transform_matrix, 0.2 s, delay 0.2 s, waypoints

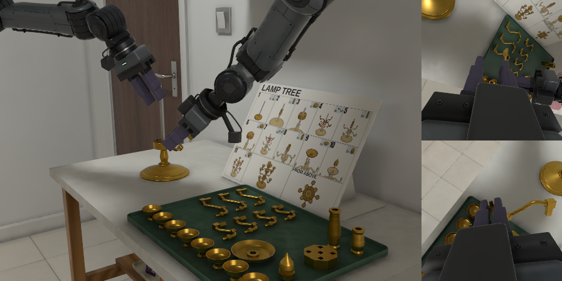R 220 -68 179, -23 71 -66, 88 45 17, 11. L 278 50 264, 38 -32 -87, 9 -92 38, 29. Base. Camera -497 -855 450, 71 66 -25, 67 -74 -2
right matrix: -0.416 0.879 -0.234 0.220 0.545 0.447 0.709 -0.068 0.728 0.168 -0.665 0.179; gripper: 0.011
left matrix: 0.922 0.093 0.377 0.278 0.222 -0.922 -0.317 0.050 0.318 0.376 -0.870 0.264; gripper: 0.029
base: 0.000 0.000 0.000

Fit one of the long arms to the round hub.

right matrix: -0.232 0.956 -0.181 0.222 0.483 0.275 0.831 -0.050 0.844 0.106 -0.525 0.203; gripper: 0.000
left matrix: 0.920 0.087 0.383 0.278 0.219 -0.923 -0.316 0.050 0.326 0.374 -0.868 0.264
base: 0.000 0.001 0.000
